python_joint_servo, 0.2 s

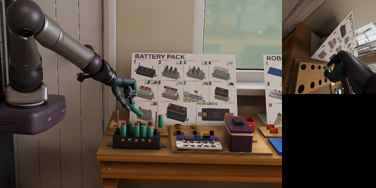R joints 62 55 90 143 -126 25 47, 389 164 87, 41 4 -91, 35 91 20, 6, tips 15 31 124, 16 59 126, 6 45 63, -10 43 57, -22 42 51. Torso joints 572. Base. Camera 734 -1326 475, -20 96 -22, 98 20 1
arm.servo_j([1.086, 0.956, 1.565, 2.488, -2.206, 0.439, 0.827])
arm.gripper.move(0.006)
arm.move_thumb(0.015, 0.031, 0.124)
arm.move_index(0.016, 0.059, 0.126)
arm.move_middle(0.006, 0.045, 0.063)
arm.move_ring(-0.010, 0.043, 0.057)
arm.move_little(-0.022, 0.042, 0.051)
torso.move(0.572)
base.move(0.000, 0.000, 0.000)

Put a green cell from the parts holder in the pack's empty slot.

arm.servo_j([1.115, 0.932, 1.570, 2.453, -2.048, 0.358, 0.859])
arm.gripper.move(0.000)
arm.move_thumb(0.016, 0.040, 0.122)
arm.move_index(0.017, 0.050, 0.124)
arm.move_ring(-0.011, 0.042, 0.056)
